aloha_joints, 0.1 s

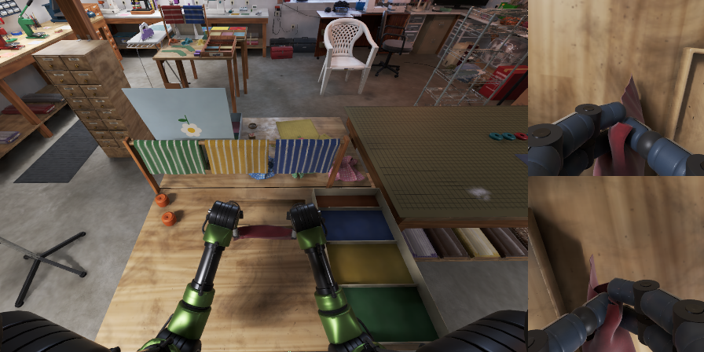R joints -17 -1 117 -15 -80 -159, 487 -125 133, -2 0 -100, -99 11 2, 0, tips 0 -8 145, 12 3 146, -12 5 147. L joints -17 0 115 -12 -79 -163, 495 115 133, -2 0 -100, 100 2 -2, 0, tips 0 10 145, 12 -2 146, -12 -5 148. Torso joints 677. Base. Head 0 48. Camera 112 0 881, 67 0 -74, 0 -100 0
[-0.301, 0.003, 2.016, -0.203, -1.372, -2.851, 0.00, 0.000, 0.010, 0.145, 0.012, -0.002, 0.146, -0.012, -0.005, 0.148, -0.297, -0.020, 2.040, -0.258, -1.389, -2.777, 0.00, 0.000, -0.008, 0.145, 0.012, 0.003, 0.146, -0.012, 0.005, 0.147, 0.677, 0.000, 0.000, 0.000, -0.001, 0.837]

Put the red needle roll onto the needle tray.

[-0.296, 0.070, 1.925, -0.213, -1.344, -2.835, 0.00, 0.000, -0.003, 0.139, 0.012, 0.007, 0.143, -0.012, 0.007, 0.142, -0.262, 0.048, 1.952, -0.242, -1.360, -2.797, 0.00, 0.000, 0.005, 0.139, 0.012, -0.004, 0.143, -0.012, -0.008, 0.142, 0.677, 0.000, 0.000, 0.000, -0.004, 0.837]
